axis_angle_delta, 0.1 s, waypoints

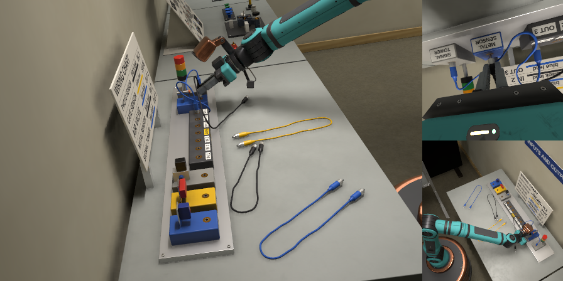R 652 -530 78, 81 -27 -52, 32 95 -1, 12. Camera 1005 703 627, -24 -83 -50, -93 35 -14

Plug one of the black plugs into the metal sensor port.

position: 0.0 0.0 -0.6; rotation: -0.05 1.00 -0.05 0.4; gripper: 0.0
